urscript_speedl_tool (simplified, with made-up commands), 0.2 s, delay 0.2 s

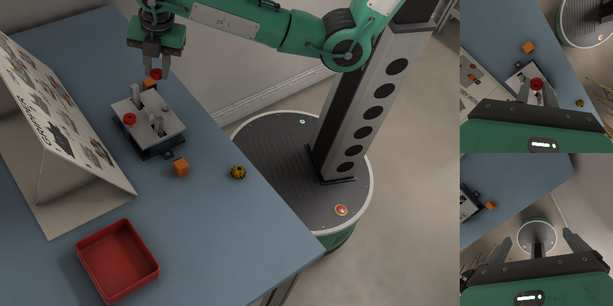R -64 672 1048, 0 100 0, -25 0 97, 110. L -68 758 792, 1 100 -1, 98 -1 -18, 26. Base. Camera 889, 9 79 61, 99 -12 0

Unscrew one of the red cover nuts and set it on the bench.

right: speedl(in_tool([-0.002, 0.000, -0.001, 0.00, 0.00, 0.00]), a=5)
right: rq_move(0)
left: speedl(in_tool([0.024, -0.081, 0.000, 0.01, 0.00, 1.82]), a=5)
left: rq_move(254)
set_base([0.000, 0.000, 0.00])
